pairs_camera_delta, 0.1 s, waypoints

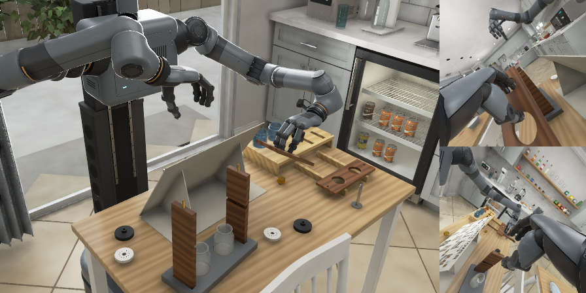R -76 -98 1050, 18 74 65, 74 -54 41, 52, tips 17 12 124, 27 81 124, 6 81 125, -16 81 121. L 196 7 1317, -40 91 8, 56 17 81, 53, tips 17 -12 124, 27 -81 125, 6 -82 124, -14 -43 56. Base. Camera 937, 3 -86 -51

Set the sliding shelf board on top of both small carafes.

R: position x=+57 y=-31 z=+20 rotation rx=+1.7 ry=+0.2 rz=-2.2 grip=+1 thumb thumb_x=+0 thumb_y=+0 thumb_z=+0 index index_x=+0 index_y=+0 index_z=+0 middle middle_x=+0 middle_y=+0 middle_z=+0 ring ring_x=+0 ring_y=+0 ring_z=+0 | L: position x=-12 y=-27 z=-18 rotation rx=-6.3 ry=-3.6 rz=+4.8 grip=-15 thumb thumb_x=+2 thumb_y=-16 thumb_z=-1 index index_x=-1 index_y=+8 index_z=-1 middle middle_x=+0 middle_y=+7 middle_z=-2 ring ring_x=+0 ring_y=+0 ring_z=+0 | base forward=+0 left=+0 turn_left=+0.0
